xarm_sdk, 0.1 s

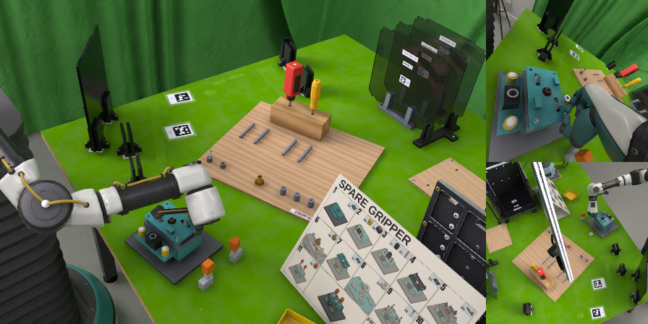R 399 -464 91, 4 5 -100, 50 86 7, 0, tips 18 37 105, 19 54 108, 6 44 63, -10 42 56, -21 41 51. Base. Camera -91 -1220 1088, 48 58 -66, 78 -62 3
arm.set_servo_cartesian([399.1, -464.4, 91.4, 176.0, 0.6, 149.8])
arm.set_gripper_position(0)
arm.move_thumb(18.2, 36.6, 105.5)
arm.move_index(19.2, 53.7, 107.5)
arm.move_middle(6.3, 44.3, 63.1)
arm.move_ring(-9.8, 42.2, 56.4)
arm.move_little(-21.4, 41.2, 50.9)
base.move(0.0, 0.0, 0.0)

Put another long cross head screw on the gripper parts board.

arm.set_servo_cartesian([398.8, -463.3, 90.6, 175.9, 0.6, 158.4])
arm.move_thumb(18.6, 41.2, 103.5)
arm.move_index(20.0, 48.4, 103.9)
arm.move_middle(6.3, 44.3, 63.0)
arm.move_ring(-9.9, 41.9, 56.4)
arm.move_little(-20.9, 40.8, 51.3)
base.move(0.1, -0.1, 0.0)
